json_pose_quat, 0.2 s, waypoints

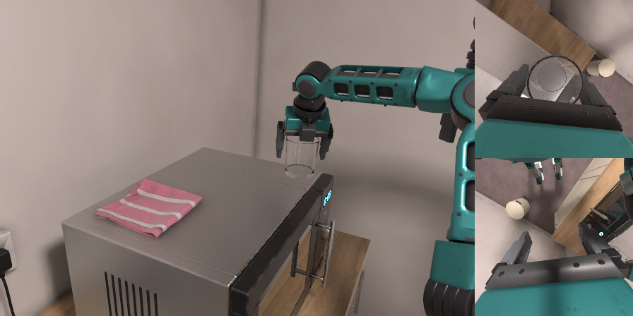R 282 29 452, 0 0 -100, 0 100 0, 94. L 520 261 347, 41 -15 -90, -34 -94 0, 94. Camera -246 671 656, 89 -29 -36, -30 -95 3
{"right": {"position": [0.282, 0.029, 0.452], "rotation": [0.000, 0.000, 1.000, 0.001], "gripper": 0.094}, "left": {"position": [0.520, 0.261, 0.347], "rotation": [0.040, 0.960, -0.169, 0.220], "gripper": 0.094}}

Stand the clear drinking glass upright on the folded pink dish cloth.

{"left": {"position": [0.524, 0.260, 0.340], "rotation": [0.040, 0.960, -0.168, 0.221]}}
